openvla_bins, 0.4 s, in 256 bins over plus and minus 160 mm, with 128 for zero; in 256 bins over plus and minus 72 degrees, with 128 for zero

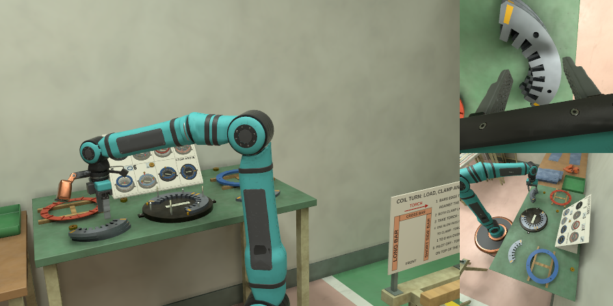R -440 207 1548, 5 97 25, 51 19 -84, 70. Base. Camera 641, -5 -97 -24

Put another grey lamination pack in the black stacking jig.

123 132 121 128 128 128 161 128 128 128
